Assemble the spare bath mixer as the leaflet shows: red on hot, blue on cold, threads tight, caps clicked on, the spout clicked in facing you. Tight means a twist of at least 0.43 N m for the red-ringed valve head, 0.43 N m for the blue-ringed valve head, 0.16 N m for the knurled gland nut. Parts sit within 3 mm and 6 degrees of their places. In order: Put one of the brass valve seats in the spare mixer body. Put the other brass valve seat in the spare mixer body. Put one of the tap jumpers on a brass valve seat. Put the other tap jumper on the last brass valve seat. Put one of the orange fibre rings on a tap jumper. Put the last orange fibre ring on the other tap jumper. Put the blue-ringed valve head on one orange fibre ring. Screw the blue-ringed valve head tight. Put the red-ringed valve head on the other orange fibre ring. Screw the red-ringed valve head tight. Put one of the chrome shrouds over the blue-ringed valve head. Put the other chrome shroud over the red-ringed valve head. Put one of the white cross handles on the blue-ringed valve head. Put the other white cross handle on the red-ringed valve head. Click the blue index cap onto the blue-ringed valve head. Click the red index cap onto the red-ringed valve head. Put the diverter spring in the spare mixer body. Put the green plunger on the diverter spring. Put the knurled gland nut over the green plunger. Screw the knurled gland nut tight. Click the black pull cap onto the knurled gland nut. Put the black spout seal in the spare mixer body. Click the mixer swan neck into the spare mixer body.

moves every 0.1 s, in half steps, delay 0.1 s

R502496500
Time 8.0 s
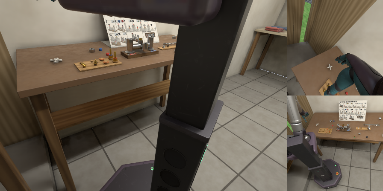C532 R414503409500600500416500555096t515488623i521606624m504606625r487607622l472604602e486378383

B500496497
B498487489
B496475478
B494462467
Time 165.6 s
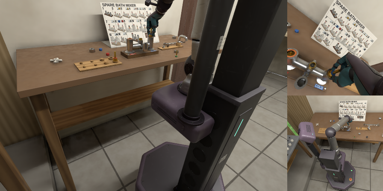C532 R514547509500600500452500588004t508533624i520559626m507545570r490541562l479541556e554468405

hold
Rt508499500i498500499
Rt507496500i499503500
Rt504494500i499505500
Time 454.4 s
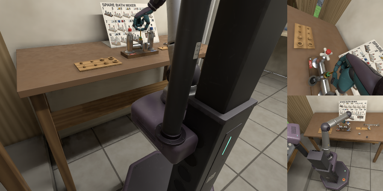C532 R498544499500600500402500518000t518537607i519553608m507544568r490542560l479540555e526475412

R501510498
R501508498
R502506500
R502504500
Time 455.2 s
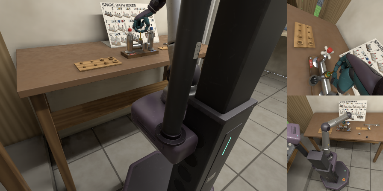C532 R498546500500600500402500518000t518537607i520553608m507544568r490542560l479540555e525476412

hold
hold
hold
R500498500
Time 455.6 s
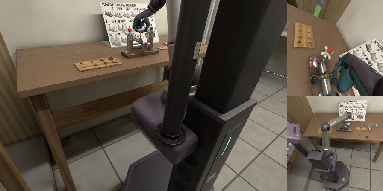C532 R498546499500600500402500518000t518537607i520553608m507544568r490542560l479540555e526475412

hold
R500500502
R500502500
R502504500
hold
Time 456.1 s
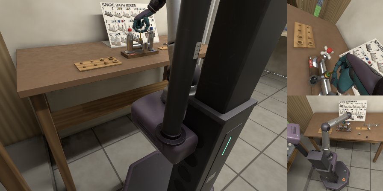C532 R498546500500600500402500518000t518537607i520553608m507544568r490542560l479540555e525476412

R502496500
hold
hold
hold
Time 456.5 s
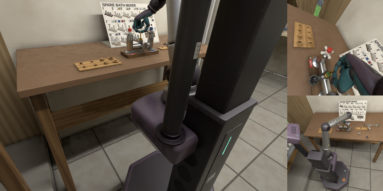C532 R498546500500600500402500518000t518537607i520553608m507544568r490542560l479540555e525476413

hold
hold
Rt500502499i500498499
Rt500501500i500499500
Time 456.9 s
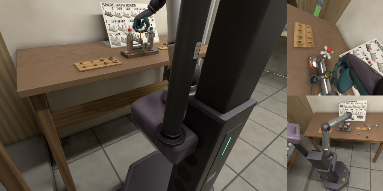C532 R498546500500600500402500518000t518537607i519553608m507544568r490542560l479540555e525476413

Rt500498500i500502500
Rt500496500i500504500
Rt500493500i499509500m500500501r500500501l500500501
Rt500496500m500500504r500500502l500500502
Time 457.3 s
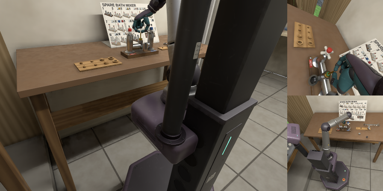C532 R498546500500600500402500518001t518534607i519557608m507544568r490542560l479540555e525476413

Rm500500505l500499504
Rm500500505r500500502l500499503
Rr499500502l500499502
Rl500500501
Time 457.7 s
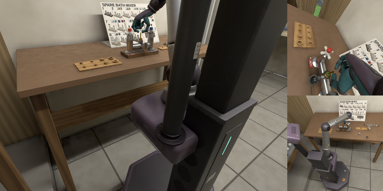C532 R498546500500600500402500518005t518532607i518562608m507544573r490542563l479539558e525476413

R501492498r500500502
R501480498
R501468498r500499501
R501462498r500499501
R501464498
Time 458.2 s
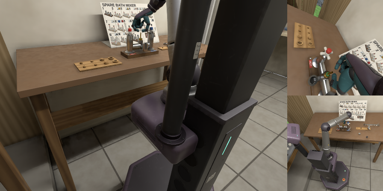C532 R498544500500600500402500518005t518532607i518562608m507544574r490542565l478539559e526475412

R501474498r500499501
hold
hold
hold
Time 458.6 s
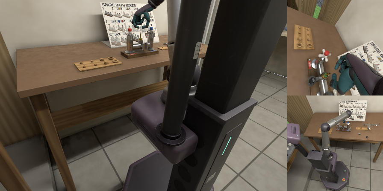C532 R498540500500600500402500518005t518532607i518562608m507544574r490540566l478539559e526475411

hold
Ri499501501
Rt500495507i498507509
Rt500481516i497523517
Rt499467517i497536514
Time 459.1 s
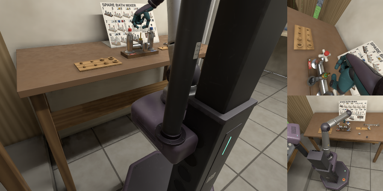C532 R498540500500600500402500518010t518529611i517566614m507544574r490540566l478539559e526475411

Rt498463509i499534506
Ri500520499
Rt498487498i501508499
hold
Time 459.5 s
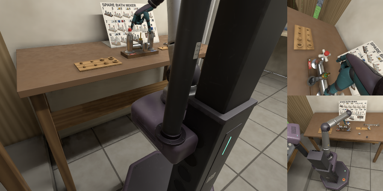C532 R498540500500600500402500518068t516491624i515604624m507544574r490540566l478539559e526475411

hold
R511484502t500510501i500492501
R524472507t500511501i500488501
R555458514t500515501i500489500
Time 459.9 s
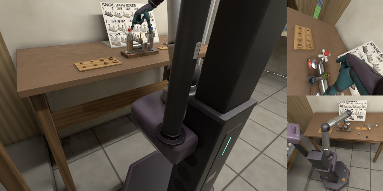C532 R499538500500600500402500518059t515496624i515596627m507544574r490540566l478539559e526475411

R587454521t500512500
R622454529t500512500i500492499
R648462535t500513500i500488500
R663476540t500502500i500498500
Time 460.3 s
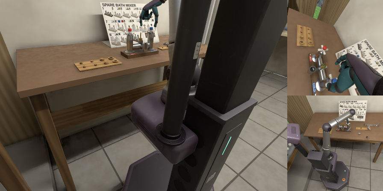C532 R512533503500600500402500518041t515509624i516587625m507544574r490540566l478539559e529476414

R670494541t500506500i500495500m500500499r500500498l501500499
R668522541t500502500i500496500m500500501r500501500l501500501
R661548538501500498500i500495500r500500501e557548575
R642582535r500500501l500500501e551550570
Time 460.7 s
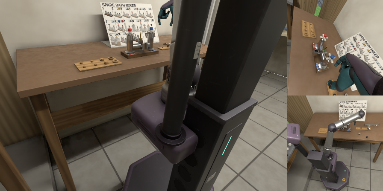C532 R538533510499600500402499518031t515515625i516579625m507544574r490540565l479539559e537481424

R619608528t500505499i500494499m500500498r500500499l500500499e544550564
R587622519t500501500i500498500m499500500r500500499l500500499
R558620511t500506499i500494499m500500498r500500498l500500499
R532602505t500499500i500502500m500500501r500500501l500500501
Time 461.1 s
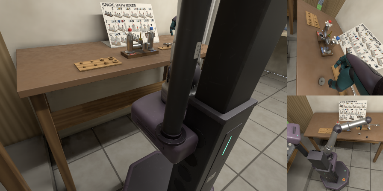C532 R556549515500600500402500518027t515517624i515575625m506544574r490540565l479539559e545488435

R515578501
R506548499
hold
hold
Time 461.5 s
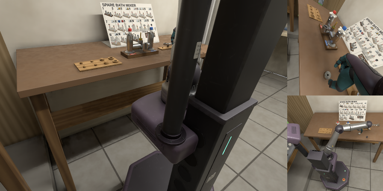C532 R559562516500600500402500518028t515517624i516577625m506544574r490540566l479539560e547492439

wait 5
R498496499
hold
hold
R500514498
R500530498
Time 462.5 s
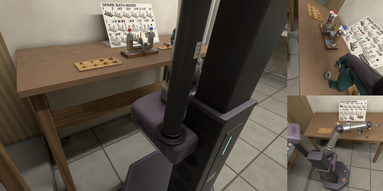C532 R559563516501600501402500518028t515517624i516577625m506544574r490540566l479539560e546492439

R498546499
R498548499
R498540499500500502500
R500530498
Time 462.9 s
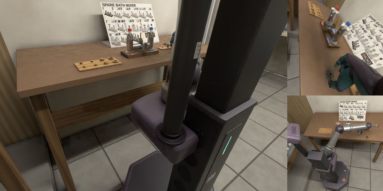C532 R559569516500600500402500518028t515517624i516577625m506544574r490540566l479539560e547493440

hold
hold
hold
R500498498
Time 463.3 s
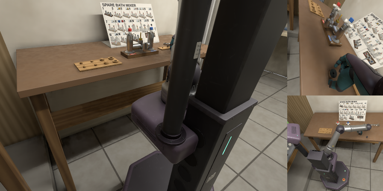C532 R559573516500600500402500518028t515517624i516577625m506544574r490540566l479539560e547495441

hold
hold
Rt500505500i500496500
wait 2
Rt500504500i500497500
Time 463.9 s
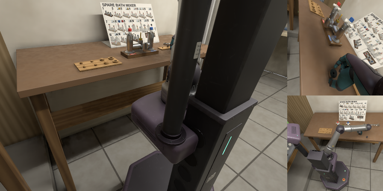C532 R559573516500600500402500518021t515522624i516573625m506544574r490540566l479539560e547495441

Ri500497500
Rt500503500i500497500
Rt500503500i500497500
Rt500504500i500497500
hold
Rt500499500i500501500
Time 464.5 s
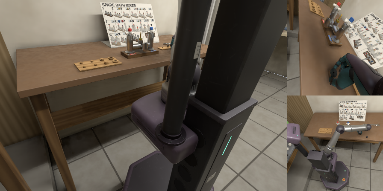C532 R559573516500600501402500518017t515525624i516570625m506544574r490540566l479539560e547495441

Rt500504499i500496499m500500499r500500499l500500499
Rt501510498i501490498m500500497r500500497l501500497
Rt501514497i501487497
Rm500500497r500500497
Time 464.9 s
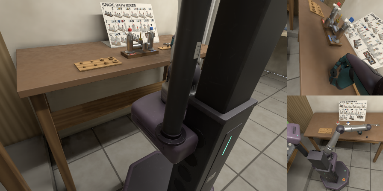C532 R559573516500600501402500518014t515526624i516568625m506544572r490540564l479539558e547495441

Rt501514497i501487497m500500497r500500497l501500497
Rm500500497
Rm500500497r500500497
Rm500500497r500500497l500500498
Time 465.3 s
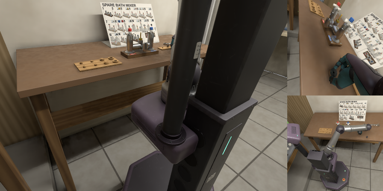C532 R559573516500600501402500518014t515527624i515568625m507544569r490540561l479539555e547495441

R500492498
R500484498m500500497r500501497l500501498
R500470498
R495454497e490492492
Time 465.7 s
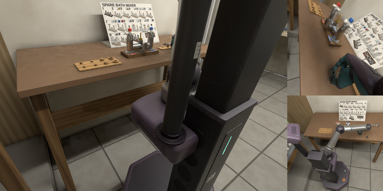C532 R559571516500600501402500518011t516528624i515566625m507544565r490541558l479540552e547494440

R490438494t500513496i502488497m500501498r499501499l500501499
R479424490t500506498i501495499
R466410487t500504499i500496499r499501499
R462414486500498500500t499494504i498506504m499499511r500499509l500498508
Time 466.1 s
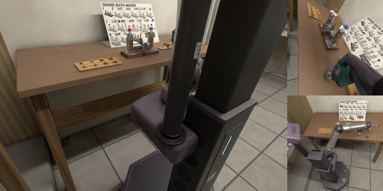C532 R557563516500600501402500518000t516541621i517555622m507545563r490541557l479541552e546492439

R471440488t499494504i499505504
Rt499497503i499503503
Rt500504500i501495500
Rt500506500i501493500
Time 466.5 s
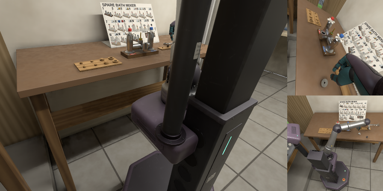C532 R553554514500600501402500517000t515536625i516559626m506544574r490540566l478539559e543488435

Rt500502500i500496500
R506500501t500484500i499515499
R517504504t500476500i499523499
R527520508
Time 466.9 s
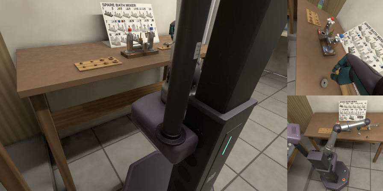C532 R553554514500600501402500517004t515533625i516561626m506544574r490540566l478539560e543488435

R533536509
R528544508
R522542505
R511530502
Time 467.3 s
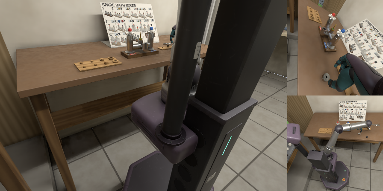C532 R558560516500600500402500517029t515517624i515577625m506544574r490540566l478539560e546491438

hold
hold
hold
hold
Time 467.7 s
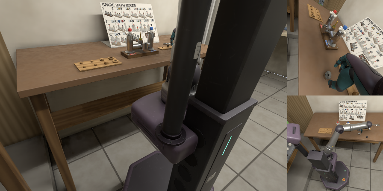C532 R558563516500600500402500517029t515516624i515577625m506544574r490540566l478539560e547493439

R500514498
R500530498500500498500
R500546498
R500548498
R499540496500500500500
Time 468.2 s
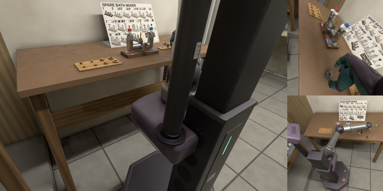C532 R558567516500600500402500517029t515516624i515577625m506544574r490540566l478539560e547494440

R499530496
hold
R501508498
hold
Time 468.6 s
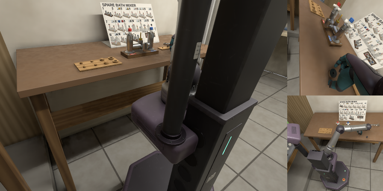C532 R558573516500600500402500517029t515516624i515577625m506544574r490540566l478539560e547495441

hold
R500496498
hold
Rt500506500i499495500
hold
Rt500506500i500495500
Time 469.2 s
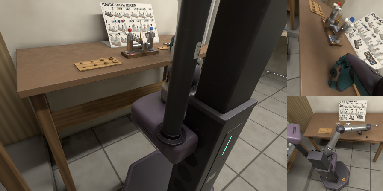C532 R558574516500600500402500517025t515519624i515576625m506544574r490540566l478539560e547495441

Rt500505500i500495500
Rt500504500i500495500
Rt500504500i500495500
Rt500505500i500495500
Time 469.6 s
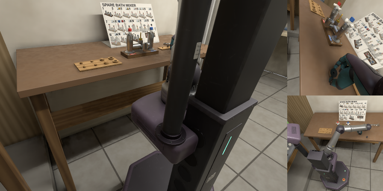C532 R558573516500600500402500517018t515524625i515571625m506543574r490540566l478539560e547495441

Rt500505500i500494500
Rt500501499i500498499
Rt501506498i501493498m500500499r500500499l501500499
Rt501512497i502488497m501500497r500500497l501500497
Rt501515496i502486496
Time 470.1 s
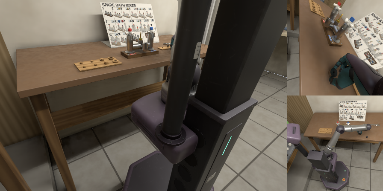C532 R558574516500600500402500517014t515526624i515568625m506544573r490540565l479539559e547495441

Rm500500497r500500497
R500488498i501486496m500500497r500500497l501501497
R500478498m500500497
R497460497m500500497r500500497
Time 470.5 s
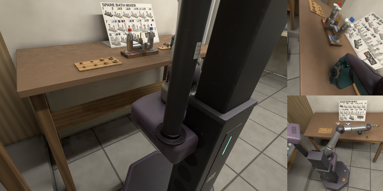C532 R558573516500600500402500517013t515527624i515568625m506544569r490540561l479539555e547495441

R494448493m500500497r500501497l500500498
R485432489e485480481
R476420485m500500497r500501497l500500498
R462408478500498500500
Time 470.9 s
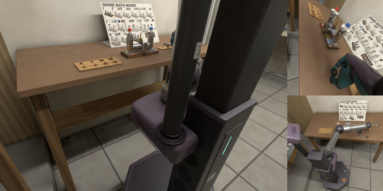C532 R557565516500600500402500517013t515527624i515568625m507544566r490541558l479540553e547493439

R446400470
R429396459500496500500m500501498r500501499l500501499
R408394450
R392400441500496500500
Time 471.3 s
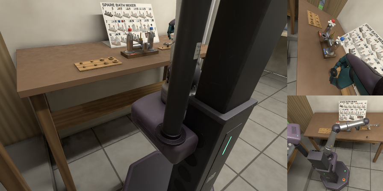C532 R547548510500600500401500516014t515527624i515568625m507545563r490542556l479541551e541484429

R377406438500496500500
R366418437500494500500
R358430437498494500500
R351450442498494500500e460470427
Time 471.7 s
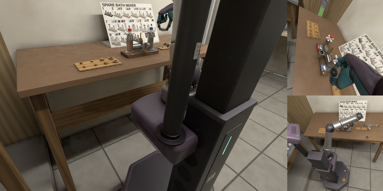C532 R529536502501600500401500514014t515527624i515568625m507545563r490542556l478541551e535478419

R349470451498494500500
R362498473500494502500
R385522492
R422536510
